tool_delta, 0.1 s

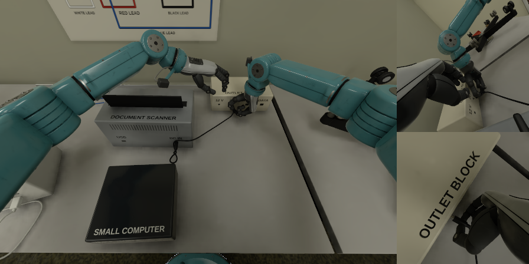R 132 460 463, -69 71 15, 70 71 -9, 1, tips 18 35 106, 19 56 108, 7 45 62. L 47 341 436, 34 94 6, -93 35 -16, 21, tips 18 -50 120, 21 -84 125, 3 -89 125. Base. Head 0 52. Camera 493, 0 79 62, 100 0 0

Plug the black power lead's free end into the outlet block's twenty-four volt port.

R502503503502511496499t501508496i501492495m500500500 L500500500500500500499t500500500i500500500m500500500 B500500500
